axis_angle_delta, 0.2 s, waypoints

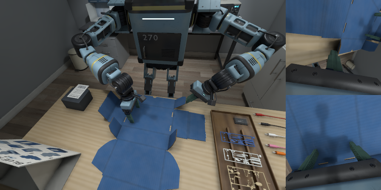R 510 -62 16, 1 16 -99, 100 -4 0, 94. L 400 202 47, -3 -61 -79, -3 -79 61, 0. Base. Camera 942 124 602, -69 -21 -70, -23 97 -7

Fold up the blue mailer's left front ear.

right position: -0.2 0.1 -1.1; rotation: 0.62 0.68 -0.39 0.6; gripper: 9.4
left position: 0.0 -2.6 1.2; rotation: 1.00 -0.06 0.00 6.0; gripper: 0.0
base: 0.0 0.0 0.0
